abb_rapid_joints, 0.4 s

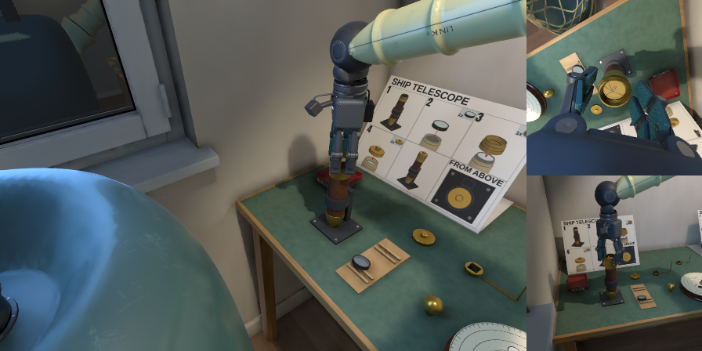R joints 128 18 63 107 123 70 131, 628 79 994, -1 0 -100, 83 55 -1, 63. Torso joints 531. Base. Camera 97 -186 1362, 59 56 -58, 66 -75 -5
MoveAbsJ [127.8,18.2,63.3,107.3,123.0,69.6,130.6], vmax, fine, tool0;
g_MoveTo 63.0;
Set_torso [530.6];
Set_base [0.0,0.0,0.0];

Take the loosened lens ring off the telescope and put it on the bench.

MoveAbsJ [128.1,18.1,63.0,107.2,123.4,69.3,132.5], vmax, fine, tool0;
g_MoveTo 23.1;
Set_base [0.1,0.0,0.0];
